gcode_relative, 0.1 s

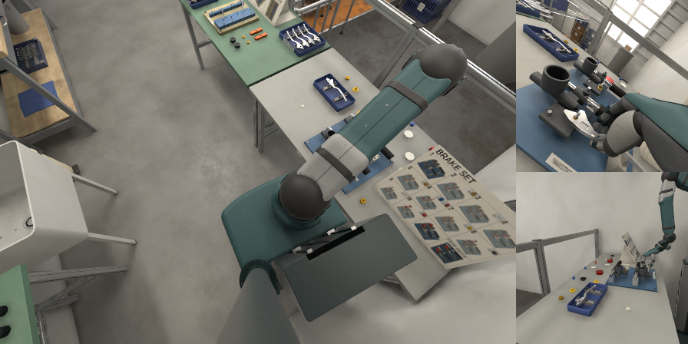R 190 -376 78, 13 -1 -99, 12 -99 2, 9, tips 15 33 124, 23 57 125, 7 57 125. Base. Head -25 68. Camera -9 149 928, 34 -16 -93, -42 -91 0

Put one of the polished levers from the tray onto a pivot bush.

G91 G1 X0.0 Y0.0 Z0.0 A0.0 B0.0 C0.0 S11.9
M100 (thumb) 0.0 -1.2 0.1
M100 (index) -0.6 1.2 -0.1
M100 (middle) 0.1 1.1 0.0
